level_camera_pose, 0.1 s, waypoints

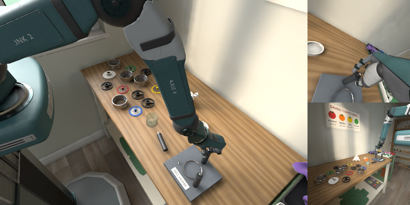R 206 615 332, 0 100 0, 100 0 2, 2, tips 2 34 124, 29 58 125, 7 45 70. Camera 718, 0 72 69, 100 0 0
R551654333500600500600500502002t500500500i500500500m500500500

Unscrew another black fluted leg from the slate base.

R551654333500600500600500502004t498498500i501503500m500500499
